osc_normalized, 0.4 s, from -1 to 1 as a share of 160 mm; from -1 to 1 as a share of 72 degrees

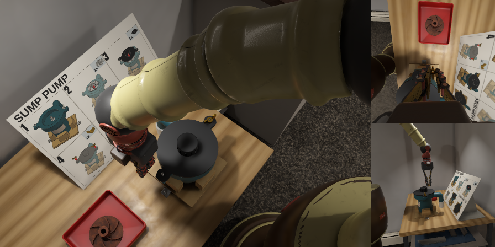R 477 275 194, 1 0 -100, 95 33 1, 12. Camera 208 336 942, 36 -25 -90, -59 -81 -1

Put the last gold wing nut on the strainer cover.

[-0.202, -0.142, 0.128, -0.002, 0.002, 0.524, 1.00]
